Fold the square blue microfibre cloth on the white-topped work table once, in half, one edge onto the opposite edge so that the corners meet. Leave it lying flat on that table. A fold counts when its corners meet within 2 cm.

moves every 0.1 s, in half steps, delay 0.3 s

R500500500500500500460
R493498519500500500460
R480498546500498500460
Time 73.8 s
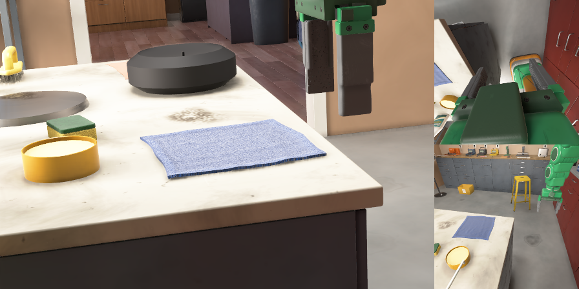C516 R526537419500600500516500401094e483424396

R469500570501498498460
R462500586501498498473
R458502593
R456502597502498501500
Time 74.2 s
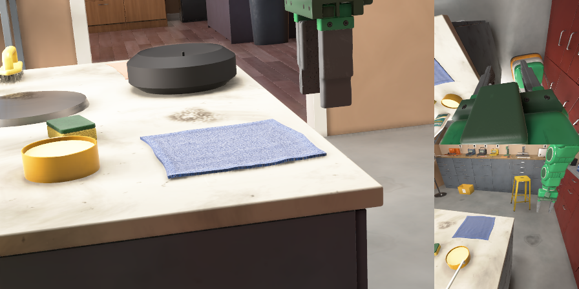C516 R523537425500600500517500401051e481425399

R454504598
R453506595502498501500
R454508593502496501500
R455510594
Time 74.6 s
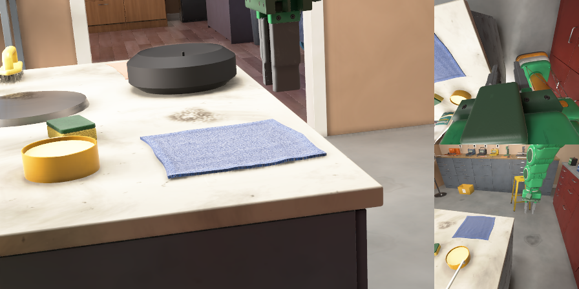C516 R514538446500600500518500402031e473426414

R455510596502498501500
R455510596502498501500
R455512594502498501500
R455512594502496501500
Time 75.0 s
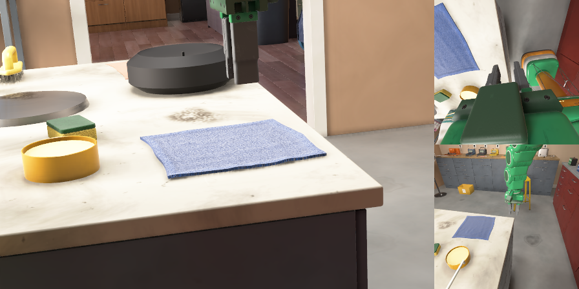C516 R504539466500600500520500402031e466430428

R455514594
R455516594502498501500
R457516595
R456520592502498501500
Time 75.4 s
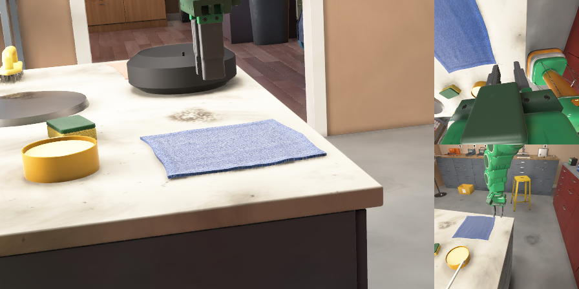C516 R494542487500600501523501403031e459435442

R457518595502496501500
R456522592
R458524593503498499500
R459524591503498499500
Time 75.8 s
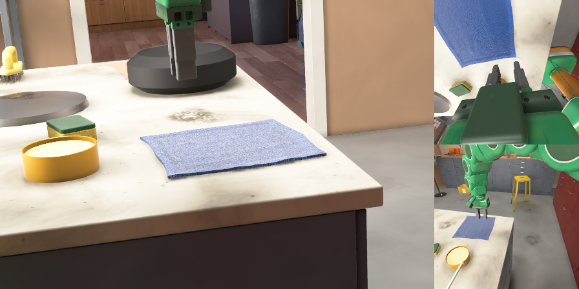C516 R484545508500600501524501403031e454444455

R462530586
R465528579502498501500
R468528573502498501500e496568547
R471530570e485562550
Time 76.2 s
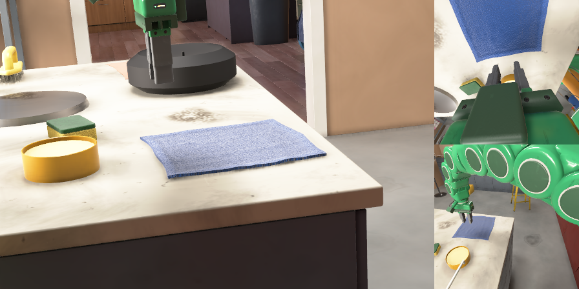C516 R474550528501600501526501403031e452456467

R473532567e474562554
R474538560501498498500e473572552
R477536553e472576544
R484532539e477564535
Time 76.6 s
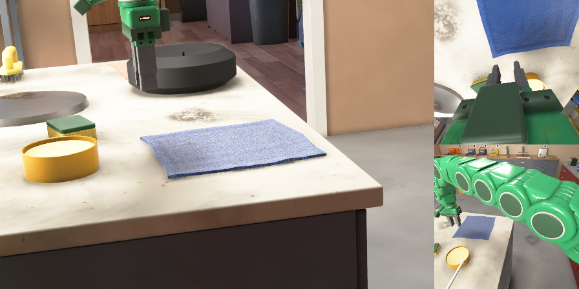C516 R467556544500600502527502404031e450471478

R492518516e485532517
Re496504503
R503500499
hold
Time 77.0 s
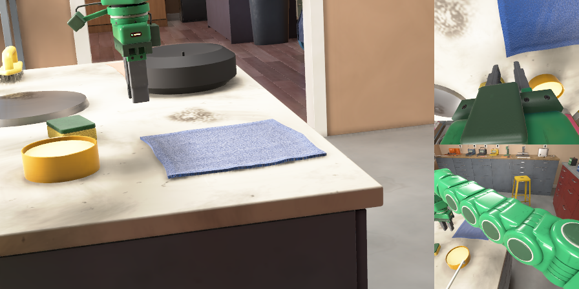C516 R462562555501600502528502404031e444487488

R505514498
R514542493500502500500
R518562491
R512562494500504500500
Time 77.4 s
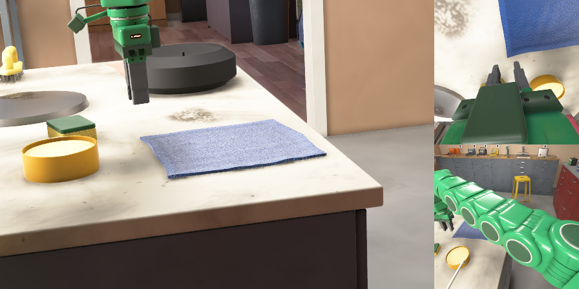C516 R462563555501600502528502404031e443488488

R504550500
R500536500
R499522497500500500488
R500508496
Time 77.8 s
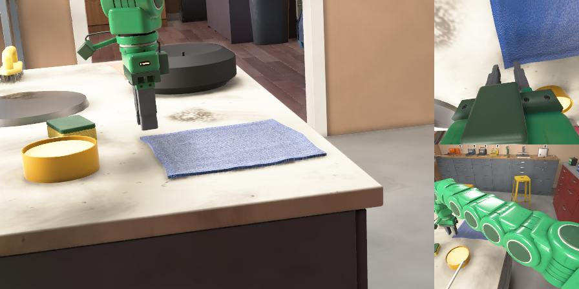C516 R465575553501600502526502403031e446494488

R501502494500500500483
R501502494
R502500496500500500497
hold
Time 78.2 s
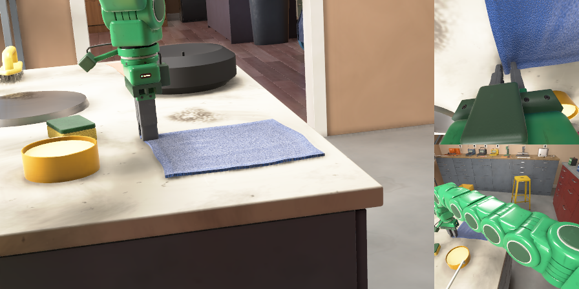C516 R465579553501600502526502403013e446496489

hold
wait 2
R500500500502500501490
hold
hold
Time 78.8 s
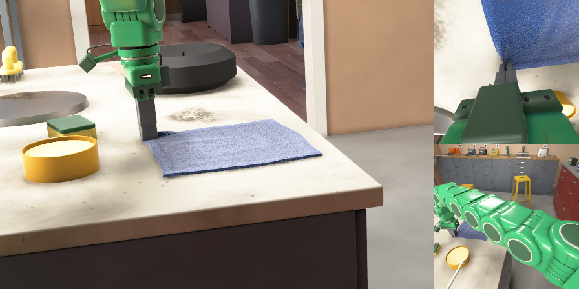C516 R465579552501600502526501403005e446495488

hold
hold
R504476486
R507452470
R510444451
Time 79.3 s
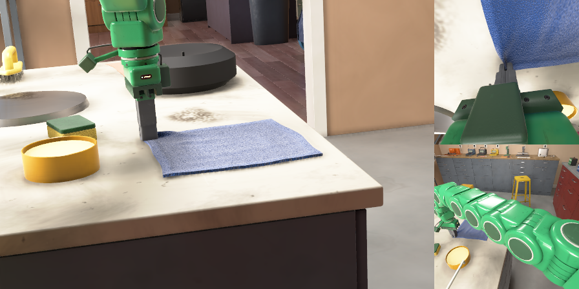C516 R465579552501600502526502403004e446494488

R511450443497502501500
R514458434
R517464426
R515474416
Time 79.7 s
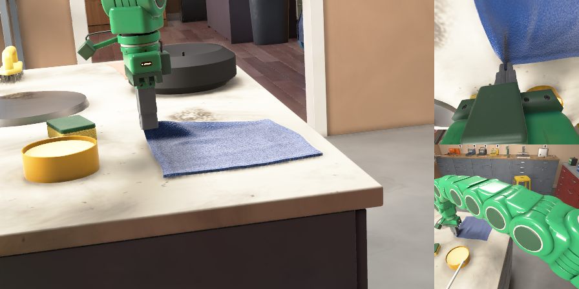C516 R467571546501600503526503403004e447481484

R518482411497502501500
R520492406
R520506406
R518518411497502501500
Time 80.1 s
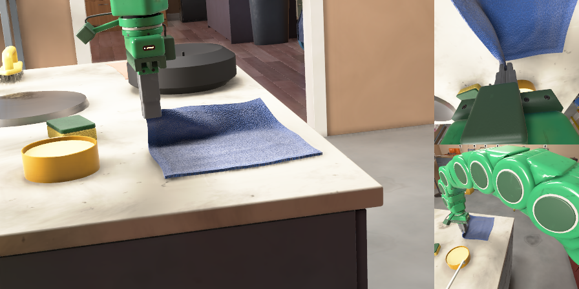C516 R470565532501600502525502403004e448464474

R515542427
R510554445
R506550474
R501540489498502499500
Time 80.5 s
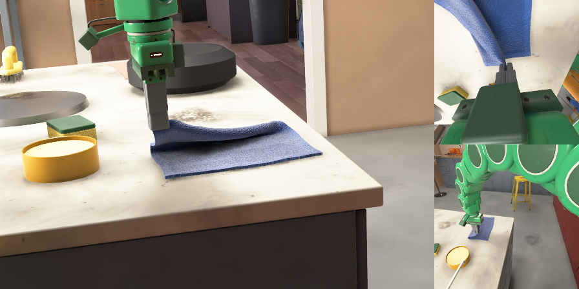C516 R474565510500600502524502403004e451455463

R500520500
hold
R500500500
hold
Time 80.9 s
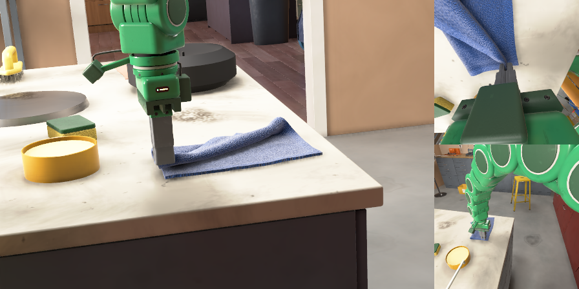C516 R476576502500600500523500403004e453460462

R502498496500500500513
R502496490
R504496486500500500523
hold
R501498498
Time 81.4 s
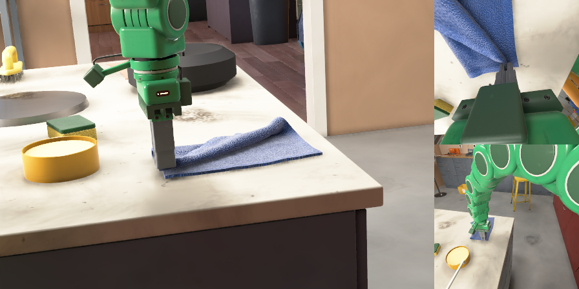C516 R476577502500600500523500403008e453460462

hold
R500490500
R503472504500498500500
R506454510501494498500
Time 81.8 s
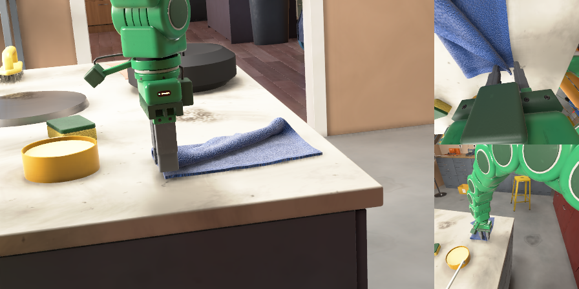C516 R476576500500600500523500403031e454459461

R512444521501484498500
R519446534502476496500
R528458544502472496500
R534468554503470495500
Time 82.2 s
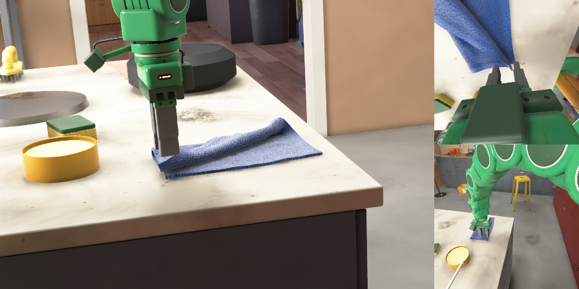C516 R477569502501600501526501404031e453456460

R536480559503470495500
R537490562504468495500
R538498560504466495500
R540500561505466494500
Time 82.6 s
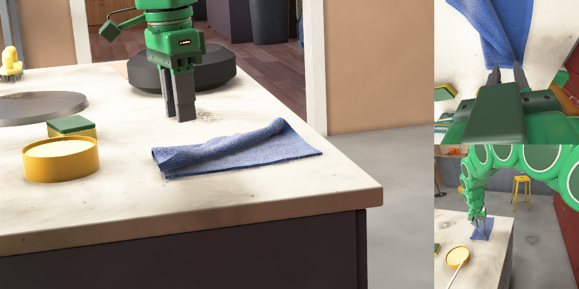C516 R484560512504600502547501412031e455454462

R539504563505466494500
R537508562504466495500
R539508563504466495500
R535514561505468494500
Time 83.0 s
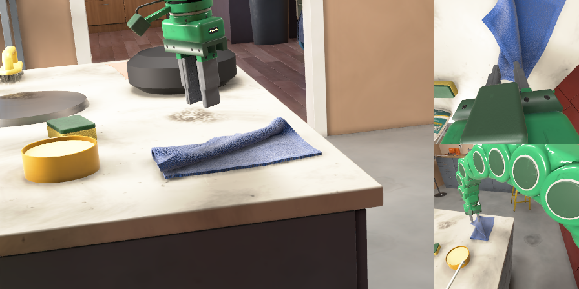C516 R492559526506600507567501426031e459461467

R531512552504472495500e517566526
R529512547504476495500e509568527
R525512536503478495500e508564521
R519510529504482495500e508560515
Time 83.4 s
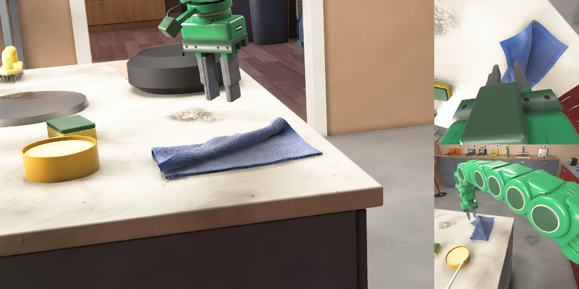C516 R500561539507599510584500445031e465475473

R511510523504484497500e505564513
R508504515502488496500e500544509
hold
hold
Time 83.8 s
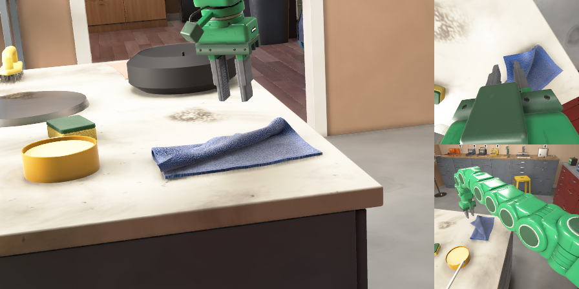C516 R504563547508599514591499459031e467489478

hold
R498528499502502501500
R495556496
R495562496
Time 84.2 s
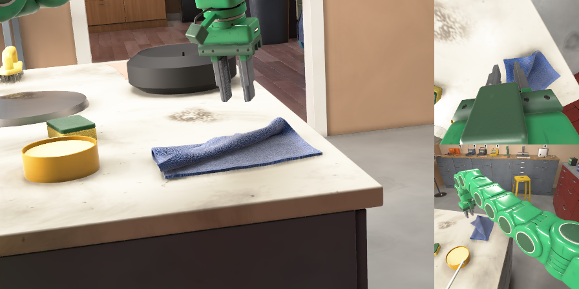C516 R505563548508599514593498462031e467495479

R496554498500502500500
R499540497
R500524500502500501488
R504510500
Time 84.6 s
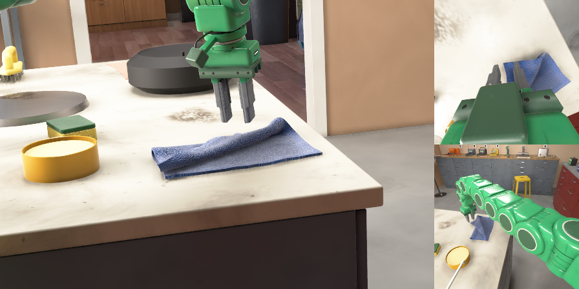C516 R504572548508599515592498462031e468496479

R505502498500500500485
R506500496
hold
R504500497500500500495
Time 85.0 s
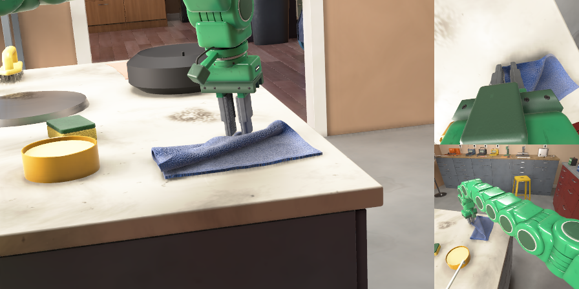C516 R505579548508599515592499461012e468499479

R503500499
hold
hold
hold
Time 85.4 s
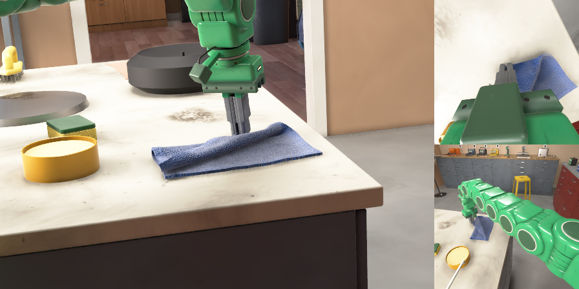C516 R505579547508599515592499461003e469500479

hold
R506482492500502500500
R512464484500506500500
R520454472499516502500
R524456458496526505500
R530454450496532505500
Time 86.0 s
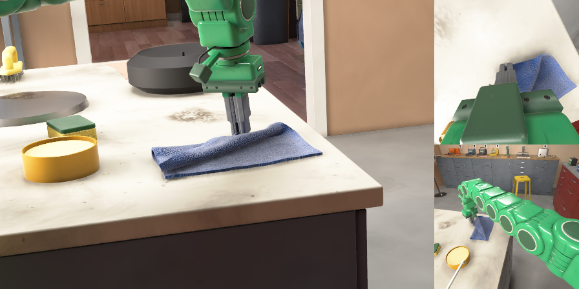C516 R506577547508599515592499461003e469498479

R533466445496534505500
R537478440495536506500
R540482439497538507500
R542492440495538506500
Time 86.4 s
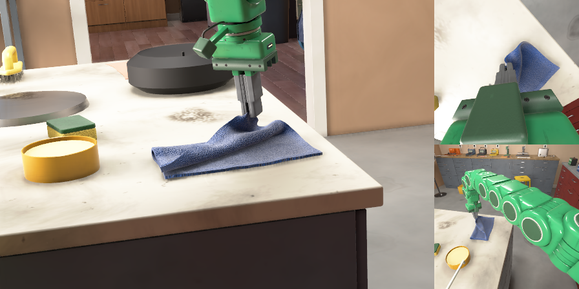C516 R511568539508599512584500445003e471486474

R544504441495538506500e523502480
R543520447496538505500e523520484
R546530453496538505500e528536487
R541538469496534505500e527558495
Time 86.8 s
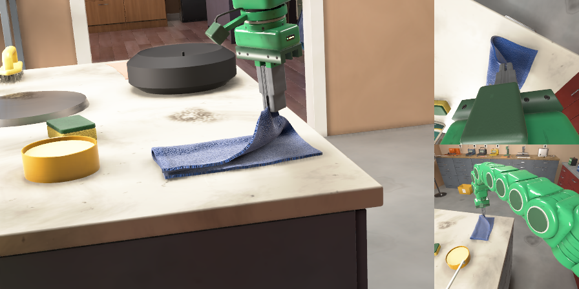C516 R519564527506599508568502427003e477480468

R533540487498532504500
R523540498498526504500
R514530504498518504500
R505518504499510502500
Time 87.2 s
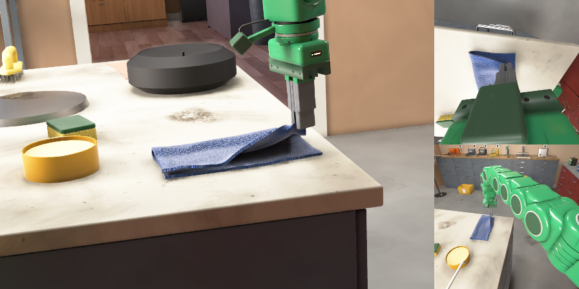C516 R529570516503600503542502409003e483487466

hold
hold
hold
hold
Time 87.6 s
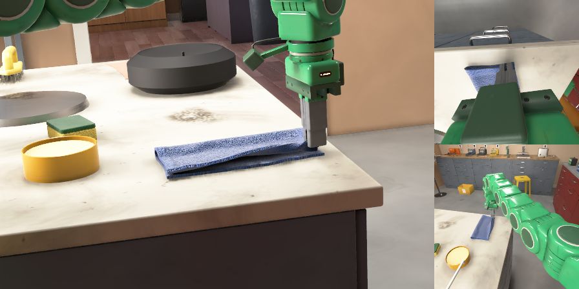C516 R533576516501600502529501404003e486502467

R503500495500500500512
R503500493500500500520
hold
hold
hold
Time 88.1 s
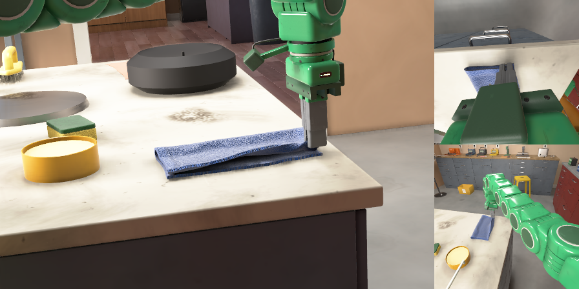C516 R533577516501600502528501404009e486501466

R500498496
R504500486
R508498477
R508500473
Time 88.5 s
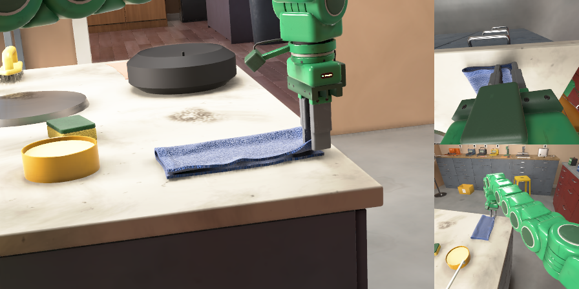C516 R533577515501600502528501404023e486501466

R507496472500500500508
R504472478
R503438488
R502414496e491448496
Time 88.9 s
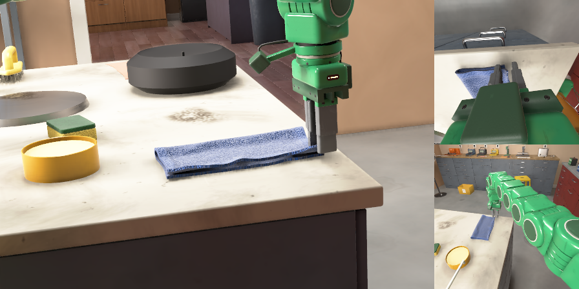C516 R535577510501600502528501404023e487495464

R498406499
R496408503
R498422504
R497456501
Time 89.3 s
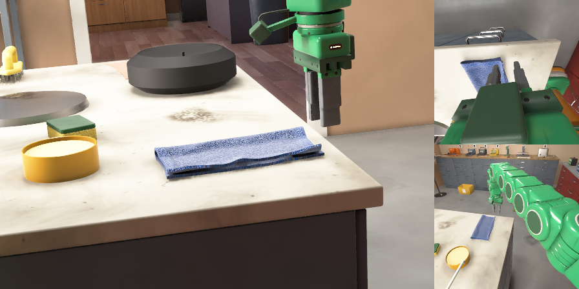C516 R535563508501600502528502404031e486484461

hold
hold
hold
R495528502500500500469
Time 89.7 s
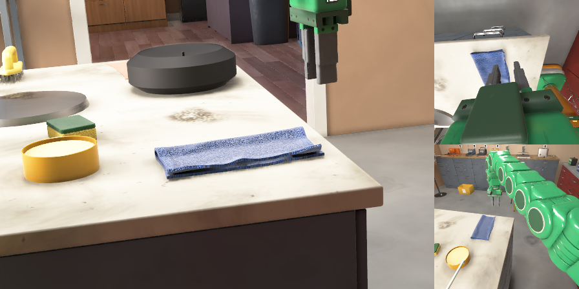C516 R535550508501600502528501404031e485477461

R490558506
R490578506
R490586502
R495576502
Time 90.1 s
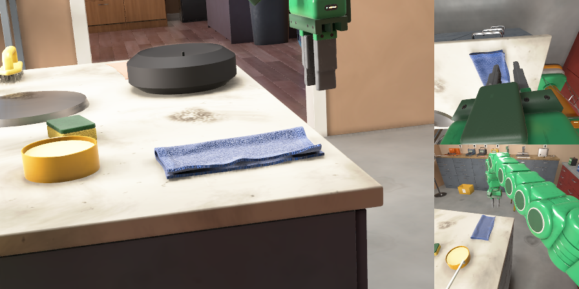C516 R534554509501600502528501404022e485478461

R497558501e497536507
R500544500
R503532499
R503524499
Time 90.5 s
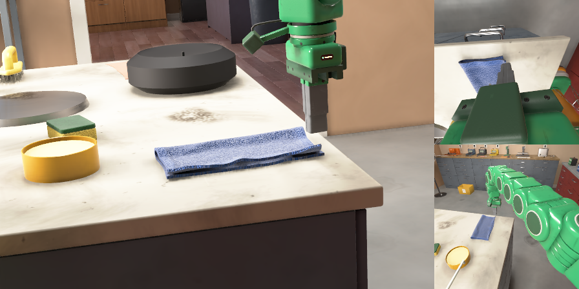C516 R533571510501600501528501404000e485486463

R503520499
R502512501
hold
hold
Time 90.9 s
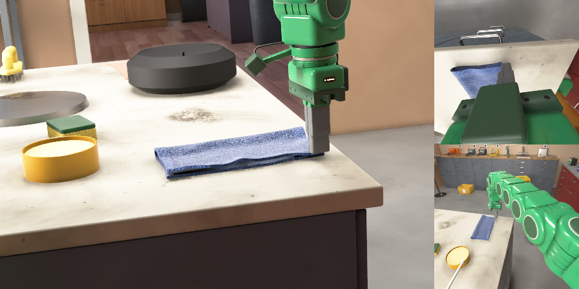C516 R533578509501600502528501404000e486492463

R498468499
R499432497500500500531
R497408496
R494402493
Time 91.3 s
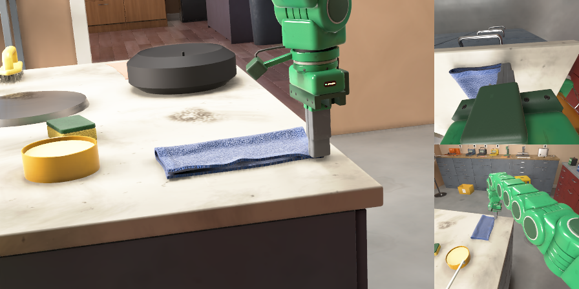C516 R533578509501600502528501404000e486493463

R493404492
R493420492
R496456494e492478498
hold
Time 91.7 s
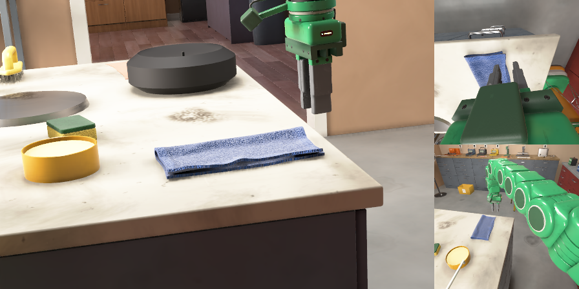C516 R533561509501600502528502404027e485479461

hold
hold
hold
hold
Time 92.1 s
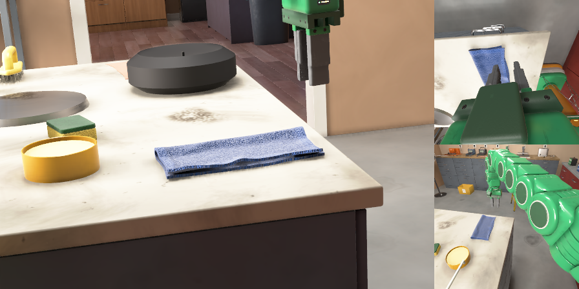C516 R532550507501600502528502404031e483472460

hold
hold
hold
hold
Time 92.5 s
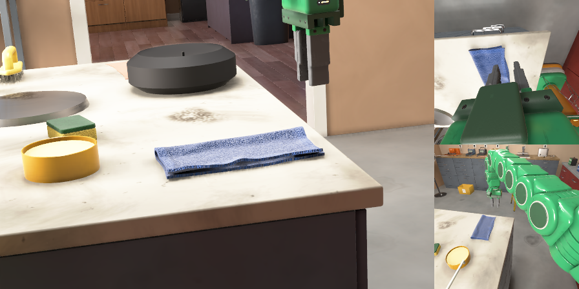C516 R532550508501600502528501404031e483473460

hold
hold
hold
hold
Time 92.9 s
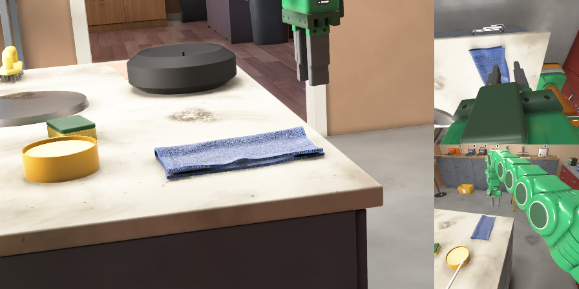C516 R532550508501600502528501404031e483473460

done
